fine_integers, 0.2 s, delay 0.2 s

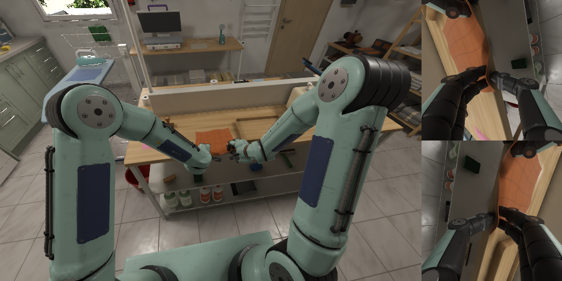R 584 -224 908, 64 17 -75, 72 19 67, 0, tips 0 -3 175, 15 17 177, -15 19 178. L 584 -72 908, 65 -17 -74, -72 19 -67, 1, tips 0 8 175, 15 -14 177, -15 -16 177. Camera 49 -13 1585, 68 -11 -72, -16 -99 0
58404,-22439,90777,15812,20508,7867,0,0,-340,17509,1517,1672,17702,-1517,1938,17783,58385,-7248,90808,-15768,20480,-7861,81,0,816,17519,1517,-1427,17718,-1517,-1602,17735

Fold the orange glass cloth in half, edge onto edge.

57727,-22538,93184,15863,20520,7841,0,0,295,17177,1517,1202,17558,-1517,1189,17576,57758,-7298,93374,-15766,20492,-7845,0,0,498,17415,1517,-1039,17686,-1517,-1176,17675
